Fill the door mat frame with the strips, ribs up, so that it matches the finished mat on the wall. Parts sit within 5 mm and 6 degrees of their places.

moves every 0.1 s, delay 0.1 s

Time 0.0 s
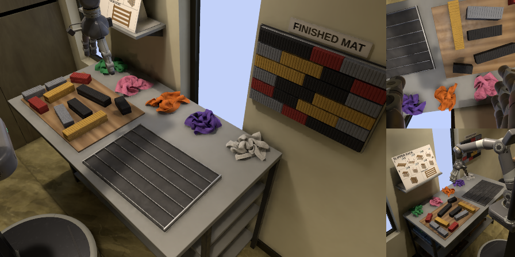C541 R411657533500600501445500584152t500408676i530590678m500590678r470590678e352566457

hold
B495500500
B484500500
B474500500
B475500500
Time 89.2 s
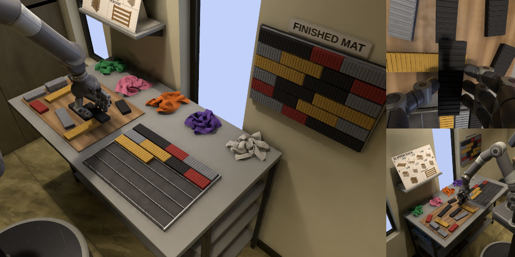C541 R397715524510599511568485572038t500469675i530530678m500530678r470531678e353572462

R538501464501500498500
R537500464501500498500
R537499466502499498500
R537499467502499498500
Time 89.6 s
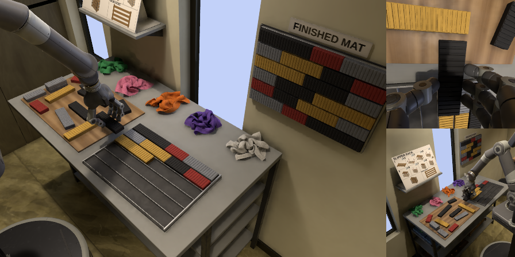C541 R414715509512598513567483572038t500469675i530530678m500530678r470531678e360572454

R537499466501500498500
R537500467501500498500
R537500469502500498500
R537501469
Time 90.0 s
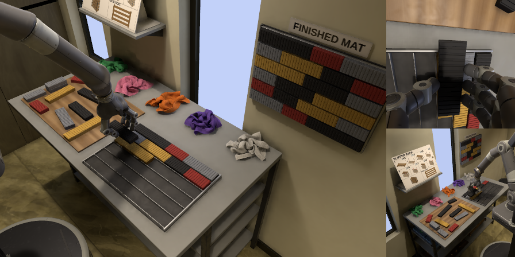C541 R431715494515598515566479572038t500469675i530530678m500530678r470531678e366574444

R538501468501500499500
R539500468502499498500
R539500466502499498500
R540500464502500498500
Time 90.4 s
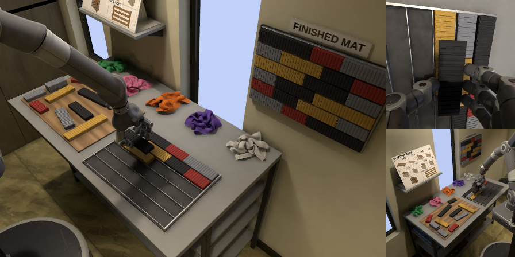C541 R448715480516597518565476572038t500469675i530530678m500530678r470530678e374578435

R539503465502500498500
R537507466
R531511471501500498500
R525513478502500498500
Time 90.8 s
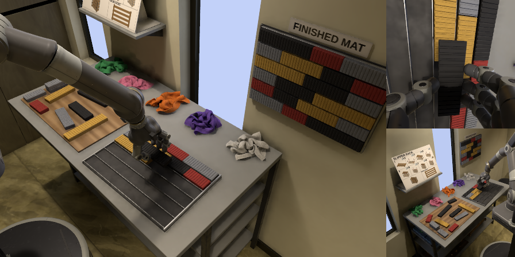C541 R465717464518596520564473572038t500469675i530530678m500530678r470530678e383585425

R516511486
R510508491501500498500
R504504496
hold
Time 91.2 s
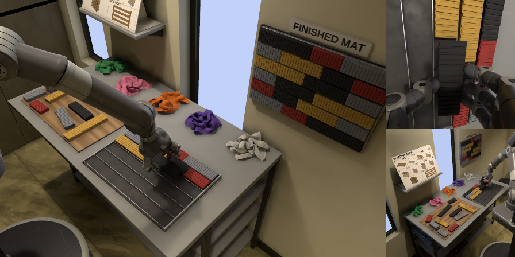C541 R473722457520595522563470571038t500469675i530530678m500530678r470530678e388591419

hold
hold
R499509500
R498518499
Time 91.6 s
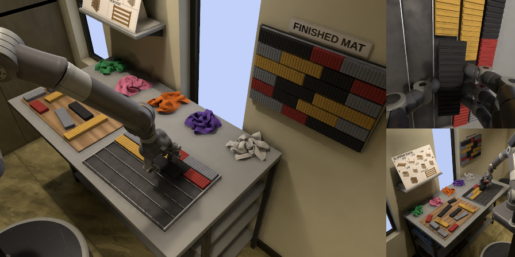C541 R473722456521595522563470571038t500469675i530530678m500530678r470530678e388591419

R497518500500499500500
R497512501
R496506501500500500500
R495502501
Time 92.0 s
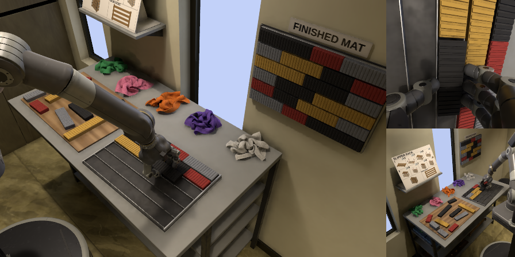C541 R472729456520595523563470572038t500469675i530530678m500530678r470530678e391594418

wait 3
Rt500510497i500493498m500493498r500493498
R498501500t500499500i500499500m500499500r500499500
Rt500499500i500502500m500502500r500502500
Rt500498500i500503500m500503500r500503500
Rt500497500i500504500m500504500r500504500
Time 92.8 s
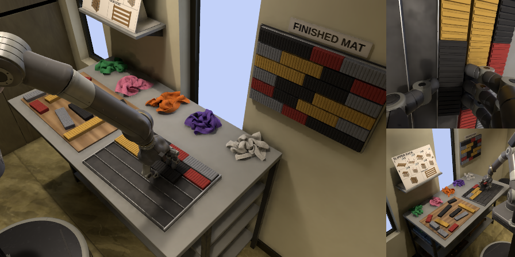C541 R472730457521595523563469572041t500467675i530532678m500532678r470532678e391594419

Rt500491500i500507500m500507500r500507500
Ri500507500m500507500
Rt500493501i500505500m500505500
hold
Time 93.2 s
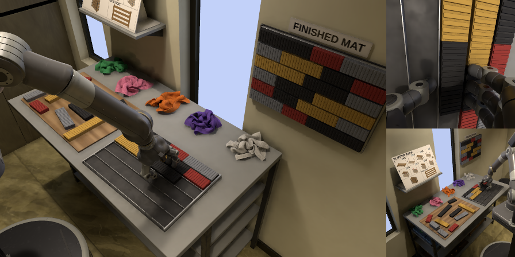C541 R471730457520595522563470572054t500461675i530538678m500538678r470538678e391594419

R501497500t500497501
R501492499r500501500
R499483500500499500500
R494473504500497501500
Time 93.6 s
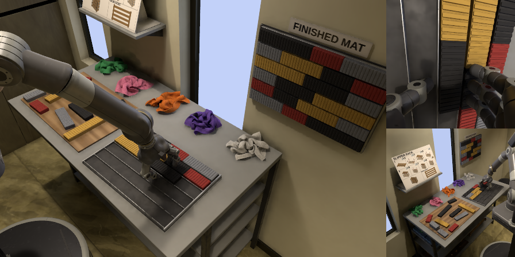C541 R471728457520595522563470572059t500458676i530540678m500540678r470540678e390593419

R487470512499494501500
R476475524499491501500
R468484532499489501500
R464493535499489501500
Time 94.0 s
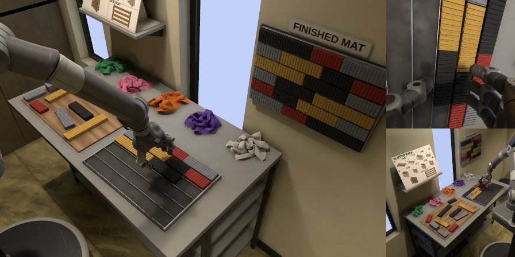C541 R465717462518596523556471577060t500458676i530540678m500540678r470540678e383585420

R463497537499490501500e490490512
R463499537498490501500e490492513
R462499537498489502500e491493515
R463499538499489501500
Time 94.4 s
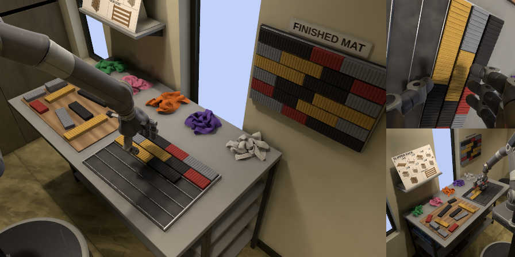C541 R449715478513596524543473586060t500458676i530540678m500540678r470540678e378580426

R463499537499489501500
R461500537499489501500
R461501539499489501500
R461500540498489501500
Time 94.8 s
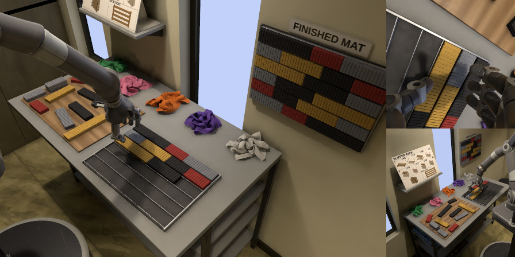C541 R432714495508597523528475593060t500458676i530540678m500540678r470540678e374577433

R461499539498490501500
R461498538499490500500
R461499537499489500500
R462500536498489501500
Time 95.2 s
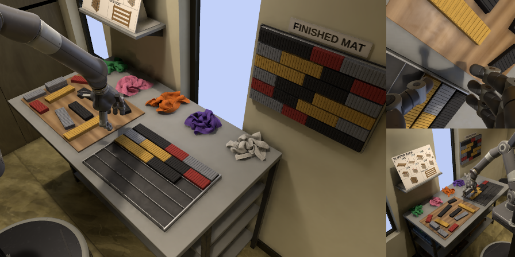C541 R414714513504598522513478597060t500458676i530540678m500540678r470540678e370576443

R462501536498489501500
R461501537499489500500
R461500536499490500500
R461500535499490500500
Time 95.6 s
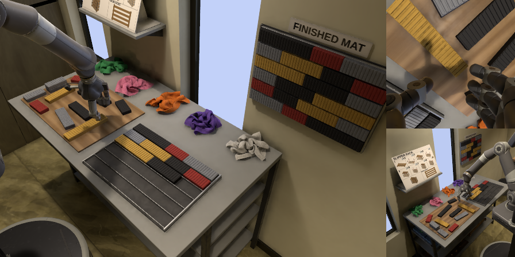C541 R397714529500598519496481598060t500458676i530540678m500540678r470540678e366576453

R461500536499489500500
R463500539499489500500
R463500540499490500500
R463500539499490500500
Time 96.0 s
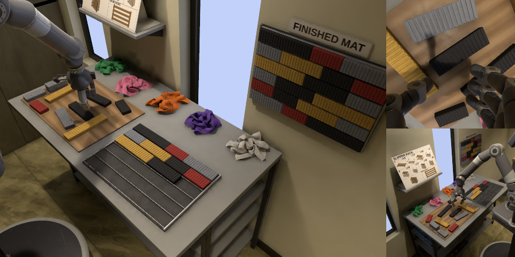C541 R380715546497599517480483597060t500458676i530540678m500540678r470540678e363579464

R463500537499489500500
R463499536499489499500
R463499536499489499500
R463499535499489500500
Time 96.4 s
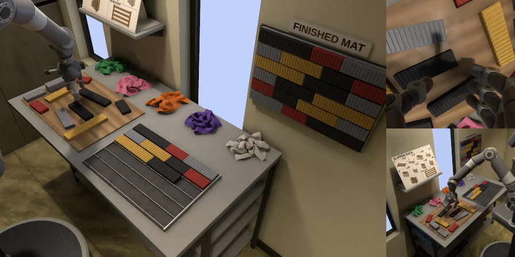C541 R363715563495599514464485592060t500458676i530540678m500540678r470540678e360584477

R463499535499490500500
R463498536499490499500
R461499536499489499500
R461501536500489499500
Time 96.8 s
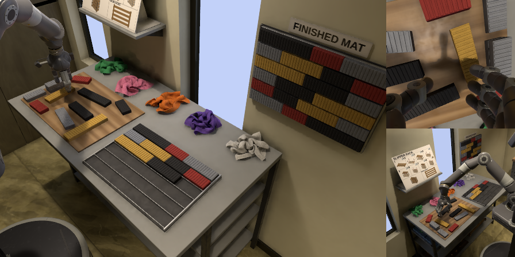C541 R347714579494599510450488586060t500458676i530540678m500540678r470540678e354591489

R463502535500490499500
R467502531499490499500
R474502525500491499500
R483502517500493500500
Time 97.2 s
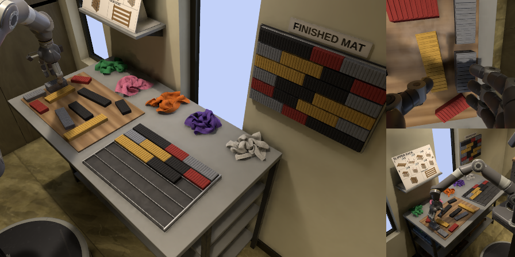C541 R330715594494600507436491576060t500458676i530540678m500540678r470540678e347601502

R490501510500495500500
R496501504
hold
hold
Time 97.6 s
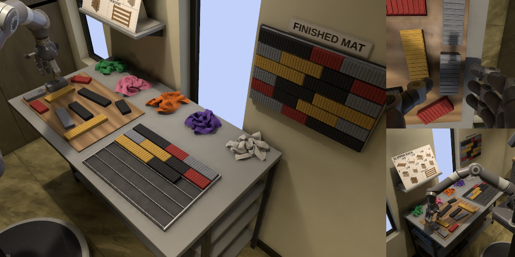C541 R325716599494600506430491571060t500458676i530540678m500540678r470540678e343605506

R500499500
hold
R500500500
R501507501
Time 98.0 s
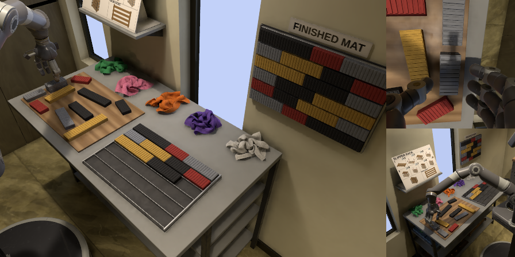C541 R325715599494600506430491571060t500458676i530540678m500540678r470540678e343605506

R500517503
R500521504
R500519503t500503500i500497500m500497500r500498500
R500512501t500511500i500489500m500489500r500489500
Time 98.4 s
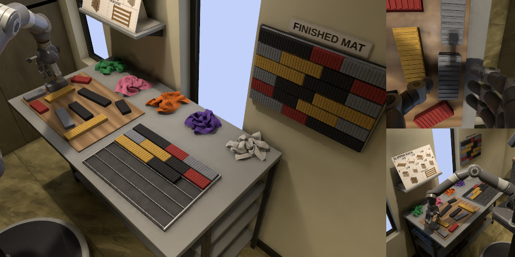C541 R325722600494600506430491571060t500458676i530540678m500540678r470540678e343609509

R499506500t500512500i500488500m500488500r500488500
R499502500t500502500i500499500m500499500r500499500
Rt500509498i500496499m500496499r500496499
Rt500517495i500492498m500492498r500493498
